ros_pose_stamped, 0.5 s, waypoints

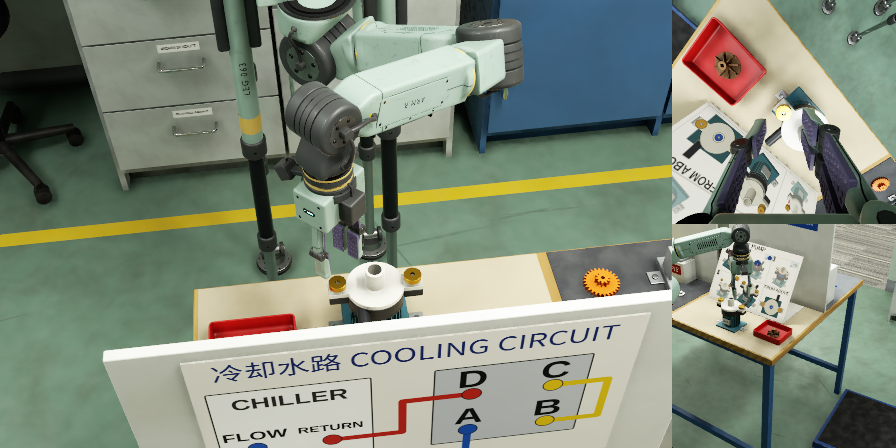R 696 -54 172, 0 1 -100, -67 74 0, 41. Camera 1504 -140 1115, -67 8 -73, 17 98 -5
pose: {position: {x: 0.6959, y: -0.0537, z: 0.1720}, orientation: {x: -0.360, y: 0.933, z: 0.002, w: 0.002}}
gripper: {position: 0.0415}

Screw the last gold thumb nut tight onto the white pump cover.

pose: {position: {x: 0.6750, y: -0.0526, z: 0.2141}, orientation: {x: -0.360, y: 0.933, z: 0.002, w: 0.002}}
gripper: {position: 0.0933}
